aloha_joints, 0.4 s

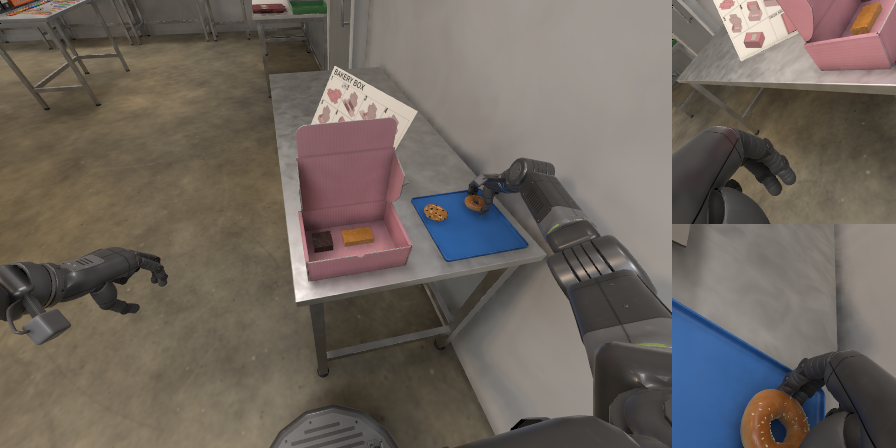R joints 52 45 -29 37 56 -48 -15, 596 -583 819, 1 -5 -100, 99 -17 2, 60, tips 15 11 124, 24 86 125, 6 86 125, -10 40 59, -21 40 54. L joints 43 83 -50 128 73 -46 12, 387 269 952, 7 -5 -100, -81 57 -8, 41, tips 15 -19 125, 24 -75 125, 6 -75 126, -10 -40 66, -21 -40 59. Torso joints 310. Base. Head -12 46. Camera 84 -17 1400, 66 -14 -74, -21 -98 1
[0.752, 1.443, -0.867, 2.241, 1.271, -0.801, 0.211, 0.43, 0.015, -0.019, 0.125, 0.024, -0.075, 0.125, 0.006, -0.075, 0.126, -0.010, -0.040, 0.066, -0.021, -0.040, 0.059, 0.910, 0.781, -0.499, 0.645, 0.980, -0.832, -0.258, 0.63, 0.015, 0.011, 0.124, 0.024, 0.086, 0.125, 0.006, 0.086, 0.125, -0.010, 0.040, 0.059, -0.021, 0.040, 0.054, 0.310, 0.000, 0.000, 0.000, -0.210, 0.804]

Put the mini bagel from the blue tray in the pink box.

[0.752, 1.443, -0.867, 2.241, 1.271, -0.801, 0.211, 0.43, 0.015, -0.019, 0.125, 0.024, -0.075, 0.126, 0.006, -0.075, 0.126, -0.010, -0.040, 0.066, -0.022, -0.040, 0.059, 0.903, 0.785, -0.500, 0.662, 0.975, -0.835, -0.243, 0.48, 0.015, 0.022, 0.123, 0.023, 0.080, 0.125, 0.006, 0.081, 0.124, -0.010, 0.041, 0.056, -0.021, 0.041, 0.051, 0.310, 0.000, 0.000, 0.000, -0.210, 0.804]
